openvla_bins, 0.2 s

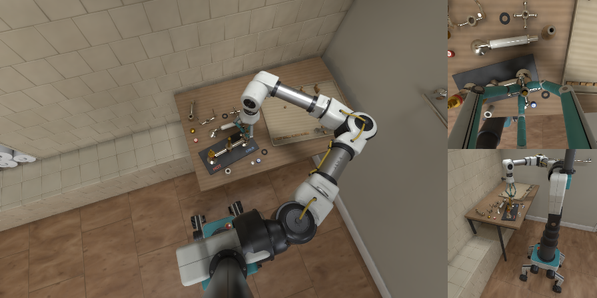R 108 -84 1012, 0 36 93, 96 24 -10, 16, tips 0 -10 197, 16 7 199, -14 6 199. Base. Camera 1814, 0 -36 -93

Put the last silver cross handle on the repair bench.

128 123 115 128 128 128 2 128 128 128 127 128 127 128 128 128 128 128 128
